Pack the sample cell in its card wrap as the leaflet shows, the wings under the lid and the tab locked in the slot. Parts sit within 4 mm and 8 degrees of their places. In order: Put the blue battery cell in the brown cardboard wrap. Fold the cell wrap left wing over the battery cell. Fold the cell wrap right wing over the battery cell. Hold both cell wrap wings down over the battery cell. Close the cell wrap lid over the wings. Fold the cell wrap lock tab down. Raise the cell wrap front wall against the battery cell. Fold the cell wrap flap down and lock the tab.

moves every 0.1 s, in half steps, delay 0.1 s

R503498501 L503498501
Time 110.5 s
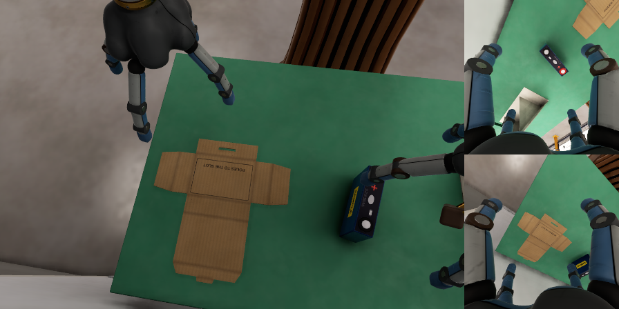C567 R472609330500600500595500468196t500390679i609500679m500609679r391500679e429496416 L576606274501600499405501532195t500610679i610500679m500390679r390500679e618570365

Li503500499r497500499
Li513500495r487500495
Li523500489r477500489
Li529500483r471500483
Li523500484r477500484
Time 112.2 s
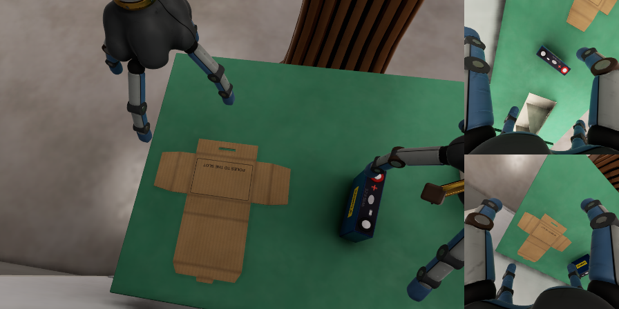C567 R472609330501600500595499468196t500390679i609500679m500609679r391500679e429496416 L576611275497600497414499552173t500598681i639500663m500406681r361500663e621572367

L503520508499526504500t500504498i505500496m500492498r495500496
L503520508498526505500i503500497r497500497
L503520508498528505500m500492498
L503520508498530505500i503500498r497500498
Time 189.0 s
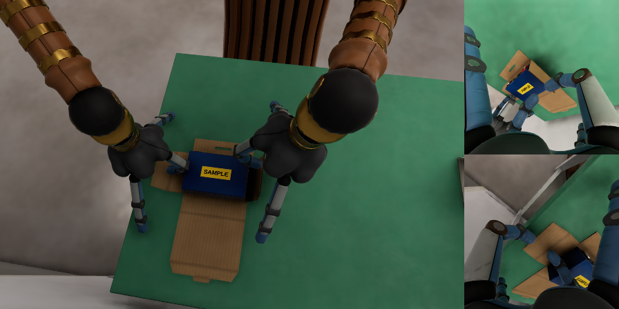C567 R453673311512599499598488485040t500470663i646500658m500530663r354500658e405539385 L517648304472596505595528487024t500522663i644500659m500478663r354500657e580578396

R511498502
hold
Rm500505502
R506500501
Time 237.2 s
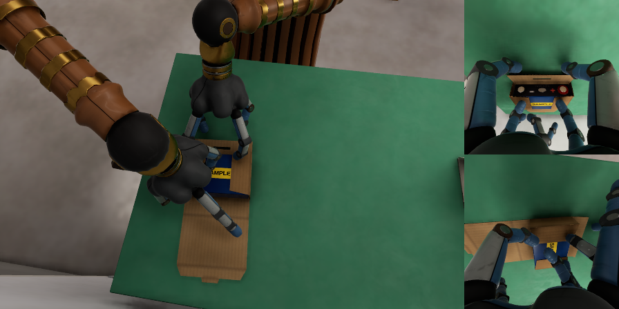C567 R478659299513599511577483562020t500480663i646500657m500519662r354500657e406545363 L491665328496591460575529559114t500566679i566500679m500432679r438499678e577616415

R484502458498508502500e521500484 L502514502r498502501
R483504454498508502500e525500481 L502514502m501502500r498502501
R483506452498506502500e527504483 L504516501r497502501
R483510452498506502500e530510486 L504518501m502502500
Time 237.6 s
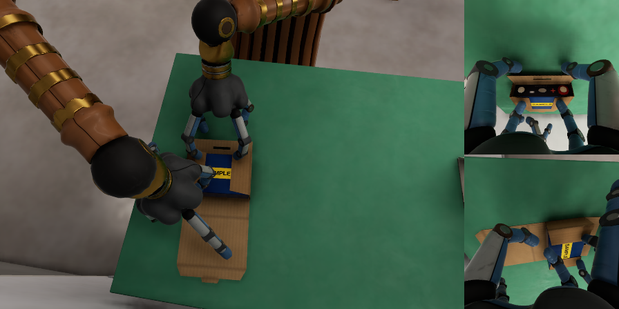C567 R474660289514599510580483557020t500480663i646500657m500519662r354500657e410545359 L491665328497591459575530559114t500566679i566500679m499432679r437500678e577617415

R485514454498508502500e536512483 L504518501m502503500r497502502
R486518456498508500500e536512483 L504520501r496502502
R487520460498508500500 Lm503503501
R490524465498508502500 L504520499m503504501r496502503
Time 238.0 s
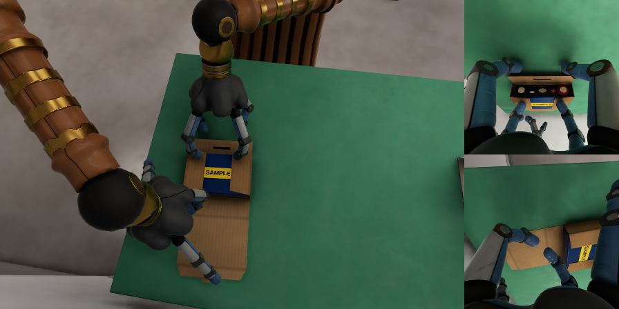C567 R470663279514599509583484553020t500480663i646500657m500519662r354500657e418548356 L491665328497591458575530559114t500566679i566500679m499432678r436499678e578617415

R493528473496506503500 Lm504504501r495503503
R496530478496504503500 Lm504504501
R499528486498504502500
R501522492498504502500 L506522499m505504501r494502503
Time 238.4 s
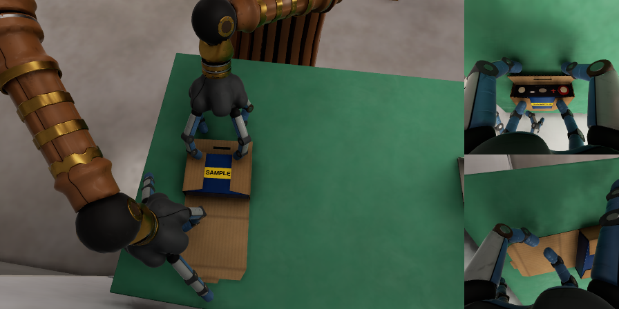C567 R468669272513599508586485549020t500480663i646500657m500519662r354500657e426552354 L490665328497590457575531559114t500566679i566500679m498433679r436500678e578617415

R501512496
R502502500498502500500 Lr493502503
Lm506505500
Lr494503502
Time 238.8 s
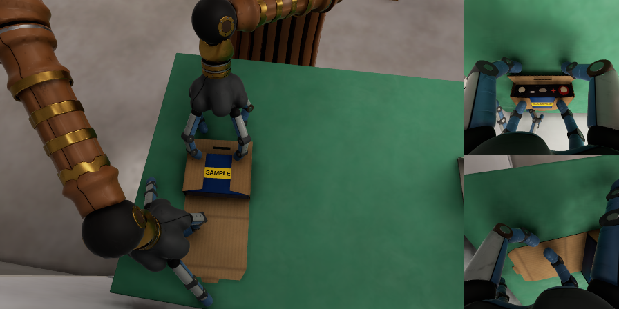C567 R468673271513599507587485547020t500480663i646500657m500519662r354500657e429554353 L490665328496590457575531559113t500566679i566500679m498433679r434499679e578617416

R500498500 Lr495503501
Lm507505500
R502498500
R502498498
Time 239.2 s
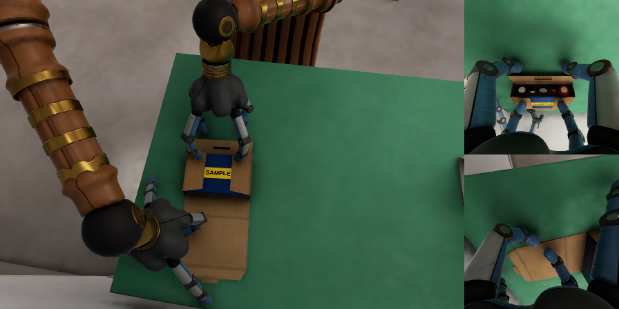C567 R468673271513599507587485547020t500480663i646500657m500519662r354500657e428554353 L490665328496590457575532558113t500566679i566500679m499433679r431499680e578617416

Lr499504501
Lm507505500
Lr500504500
R500498502 Lm507505500r501504500
R502500502 Lr502504500
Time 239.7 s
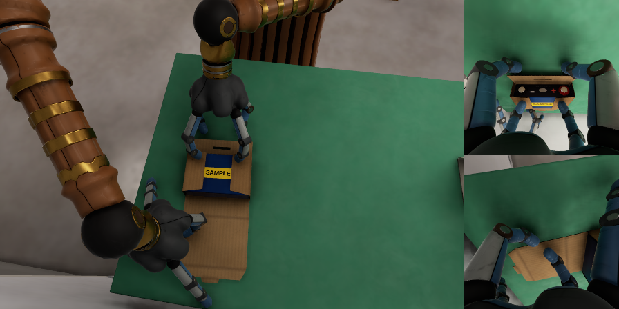C567 R468673270513599507587485547020t500480663i646500657m500519662r354500657e429554353 L490665328495590457575532558113t500566679i566500679m499433678r431499679e578617416

R506504501 Lm507505501
R509506502 Lm507505501r503504501
R509506502
R508504501 Lm507505501r503504501
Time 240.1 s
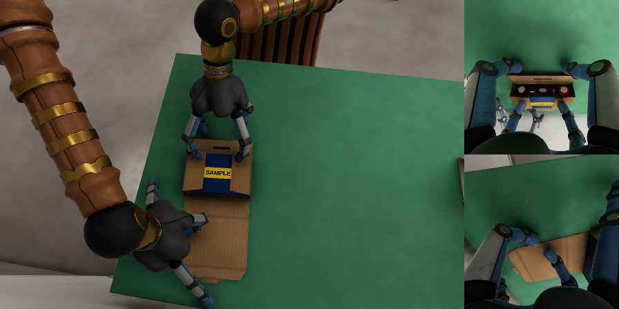C567 R469674270513599507587485547020t500480663i646500657m500519662r354500657e429554353 L491665328495590457575532558113t500566679i566500679m500433678r431499679e578617416

R508502501 Lr504505501
R508502501
R509502502500498500500 Lr505505500
R509500502
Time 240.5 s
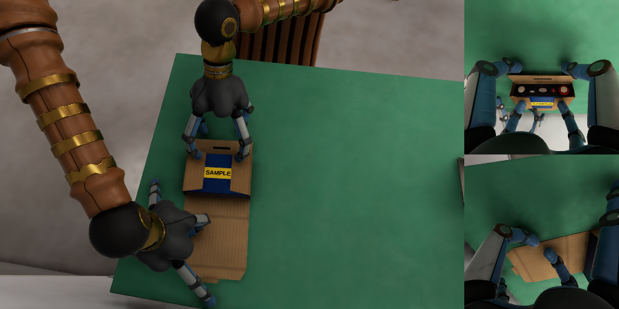C567 R470674270513599507587486547019t500480662i646500657m500519662r354500657e431555353 L491665328495590457575532558113t500566679i566500679m500434679r431499679e578617416

R511500502
R511500502 Lr506505500
Rt500501500
Rt500502500
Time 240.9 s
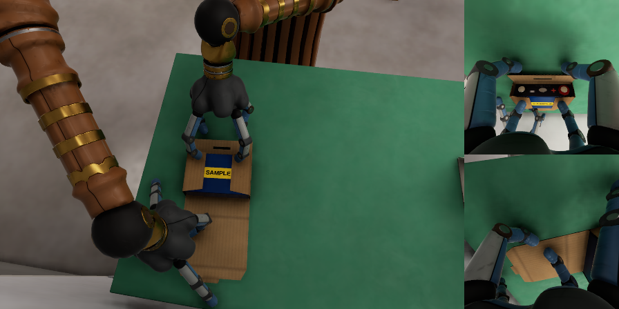C567 R471674270512599507587486548021t500479663i646500657m500519662r354500657e431555353 L491665328495590457575532558112t500566679i566500679m500434679r432500679e578617416

Lr507505500
Rt500503500
R509498502 Lr508505500
R511492502t500503499
R511486502
R507482503t500504497e497486494 Lr508504500
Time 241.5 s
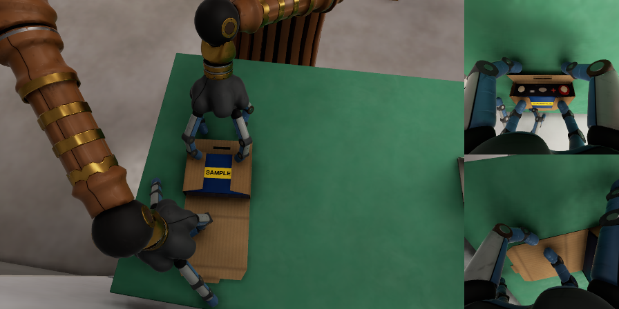C567 R471673270512599507587486548021t500478665i646500657m500519662r354500657e430554353 L491665328495590457575532558112t500566679i566500679m501434679r432500679e578617416

R507476505 Lr508504500
R507472505t500505496 Lm506504501
R507472507 Lr509504500
R508470509t500506496 Lm505504501
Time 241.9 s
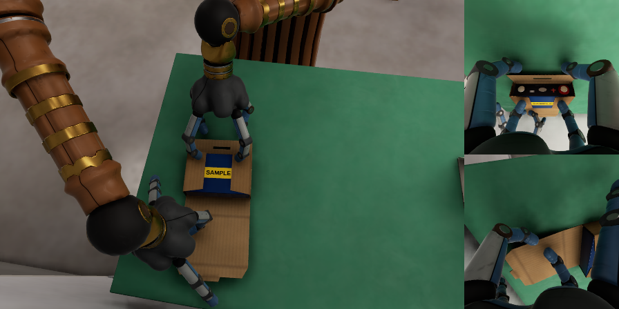C567 R471668271512599507587486548021t500479664i646500657m500519662r354500657e427551353 L491665328495590457575532558112t500566679i566500679m501434679r433500679e578617416

R510470510
R511470514t500506496
R511470516
R511470518t500506495 Lm505504500
